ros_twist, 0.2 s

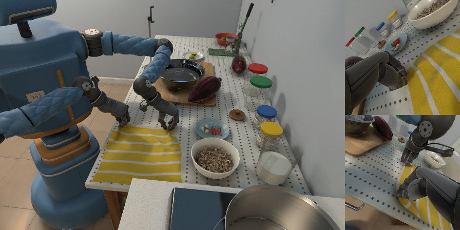R 421 192 50, -16 14 -98, 72 69 -1, 0, tips 14 42 124, 23 46 123, 6 53 125, -13 47 121. L 544 346 16, -1 -1 -100, -57 -82 2, 5, tips 17 -35 123, 24 -56 124, 6 -56 124, -13 -54 121. Camera 1110 -119 647, -60 52 -61, 64 77 3

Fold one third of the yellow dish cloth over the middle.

right_twist: {linear: {x: 0.000, y: 0.000, z: 0.000}, angular: {x: 0.00, y: 0.00, z: 0.00}}
right_gripper: {position: 0.000}
right_thumb: {thumb_x: 0.000, thumb_y: 0.000, thumb_z: 0.000}
right_index: {index_x: 0.000, index_y: 0.000, index_z: 0.000}
right_middle: {middle_x: 0.000, middle_y: 0.000, middle_z: 0.000}
right_ring: {ring_x: 0.000, ring_y: 0.000, ring_z: 0.000}
left_twist: {linear: {x: 0.000, y: 0.000, z: 0.000}, angular: {x: 0.00, y: 0.00, z: 0.00}}
left_gripper: {position: 0.000}
left_thumb: {thumb_x: 0.000, thumb_y: -0.017, thumb_z: 0.000}
left_index: {index_x: -0.002, index_y: 0.014, index_z: -0.001}
left_middle: {middle_x: 0.000, middle_y: 0.012, middle_z: 0.000}
left_ring: {ring_x: 0.001, ring_y: 0.015, ring_z: 0.000}
